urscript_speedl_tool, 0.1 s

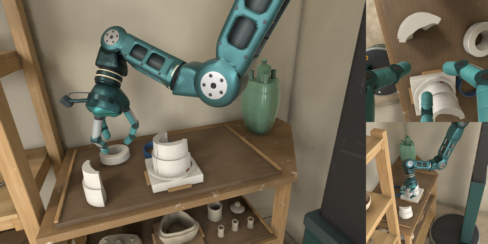R -197 268 554, -9 98 17, 33 -13 94, 53, tips 0 -35 152, 30 17 152, -30 17 153. Base. Camera 449, -2 38 93, 100 5 0

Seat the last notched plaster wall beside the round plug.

speedl(in_tool([0.159, -0.080, 0.057, 0.03, 0.12, -1.12]), a=5)
rq_move(160)
set_thumb([0.000, 0.000, 0.000])
set_index([0.000, 0.000, 0.000])
set_middle([0.000, 0.000, 0.000])
set_base([0.000, 0.000, 0.00])
